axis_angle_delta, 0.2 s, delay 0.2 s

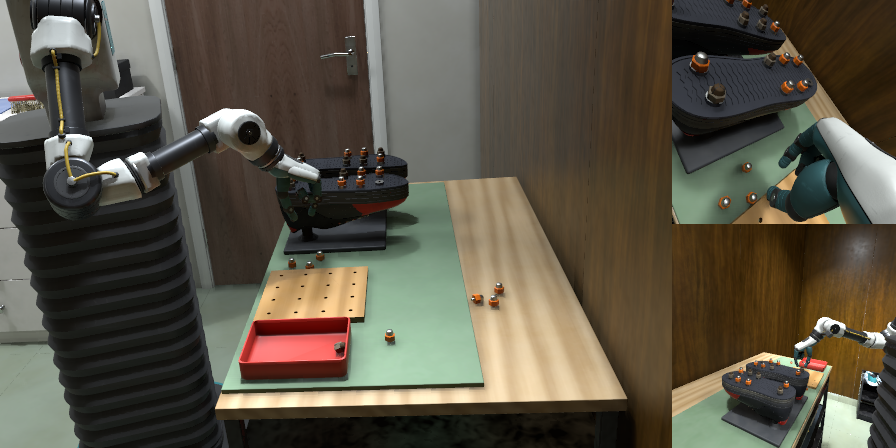R 388 -313 935, 0 0 -100, 98 22 0, 12, tips 15 28 125, 15 67 125, 6 43 74, -10 40 66, -21 39 60. Base. Camera 184 -1593 1439, 19 90 -38, 97 -24 -9

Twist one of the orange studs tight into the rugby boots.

position: 0.5 -0.1 -0.3; rotation: 0.19 0.98 -0.07 0.3; gripper: 1.2; thumb: 0.0 0.0 0.0; index: 0.0 -0.1 0.0; middle: 0.0 0.0 0.0; ring: 0.0 0.0 0.0; little: 0.0 0.0 0.0
base: 0.8 -0.5 4.2
